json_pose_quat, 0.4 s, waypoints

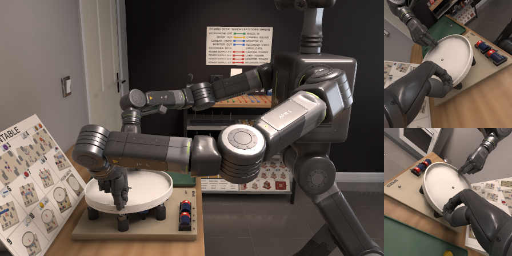R 543 68 101, -3 0 -100, 0 100 0, 0, tips 16 42 123, 24 48 124, 6 50 124, -10 43 56, -21 42 51. L 541 311 101, -4 0 -100, 0 100 0, 0, tips 15 -43 123, 23 -50 124, 7 -52 124, -10 -43 56, -21 -42 51. Base. Camera 356 1051 524, 1 -96 -28, -100 -1 1
{"right": {"position": [0.543, 0.068, 0.101], "rotation": [0.015, -0.002, -1.000, -0.001], "gripper": 0.000, "thumb": [0.016, 0.042, 0.123], "index": [0.024, 0.048, 0.124], "middle": [0.006, 0.050, 0.124], "ring": [-0.010, 0.043, 0.056], "little": [-0.021, 0.042, 0.051]}, "left": {"position": [0.541, 0.311, 0.101], "rotation": [0.020, 0.000, -1.000, 0.001], "gripper": 0.000, "thumb": [0.015, -0.043, 0.123], "index": [0.023, -0.050, 0.124], "middle": [0.007, -0.052, 0.124], "ring": [-0.010, -0.043, 0.056], "little": [-0.021, -0.042, 0.051]}, "base": [0.000, 0.000, 0.000]}

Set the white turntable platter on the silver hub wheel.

{"right": {"position": [0.541, 0.068, 0.097], "thumb": [0.017, 0.060, 0.115], "index": [0.021, 0.041, 0.120], "middle": [0.005, 0.042, 0.119], "ring": [-0.010, 0.042, 0.056], "little": [-0.021, 0.041, 0.052]}, "left": {"position": [0.542, 0.310, 0.097], "rotation": [0.017, 0.000, -1.000, 0.002], "thumb": [0.017, -0.061, 0.115], "index": [0.021, -0.044, 0.121], "middle": [0.006, -0.043, 0.120], "little": [-0.021, -0.041, 0.051]}}
